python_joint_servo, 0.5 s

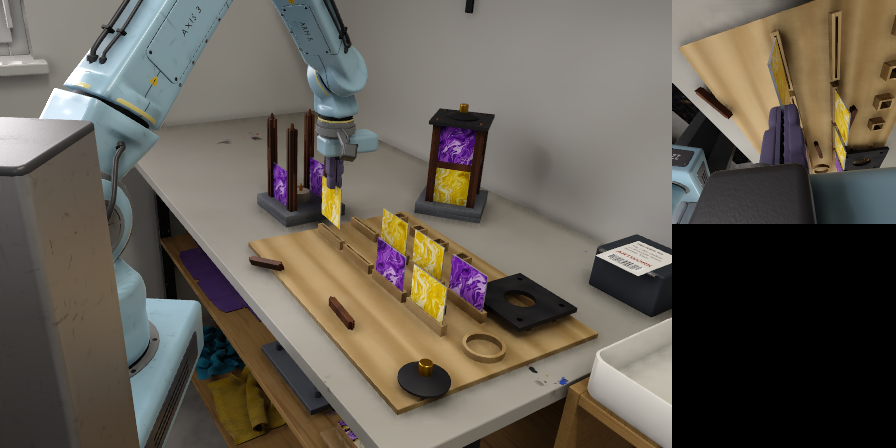R joints 34 37 2 102 -14 47 -71, 499 -277 132, 1 0 -100, 47 -88 1, 1. Torso joints 594. Base. Camera -494 -298 504, 91 1 -42, 3 -100 3
arm.servo_j([0.589, 0.653, 0.037, 1.775, -0.248, 0.823, -1.238])
arm.gripper.move(0.001)
torso.move(0.594)
base.move(0.000, 0.000, 0.000)

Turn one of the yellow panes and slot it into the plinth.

arm.servo_j([0.488, 0.585, -0.048, 1.685, -0.213, 0.996, -0.976])
arm.gripper.move(0.000)
